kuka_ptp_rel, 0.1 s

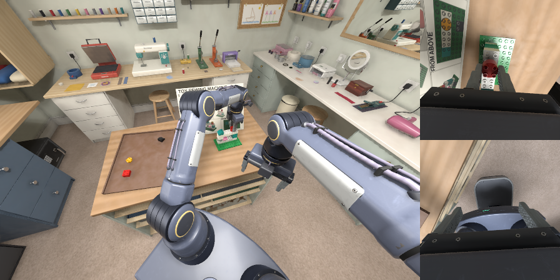R joints -79 24 -36 99 -1 75 44, 307 28 262, 0 0 -100, 0 -100 0, 110. L joints 3 50 -2 57 -20 72 -34, 617 279 109, -1 0 -100, -59 -81 0, 30. Torso joints 530. Base. Camera 37 46 691, 54 37 -75, 57 -82 0

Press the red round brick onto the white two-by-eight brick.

L: PTP_REL {A1 0.07, A2 -0.04, A3 0.22, A4 0.06, A5 -0.17, A6 0.03, A7 -0.98}
L: GRIP(1.2)
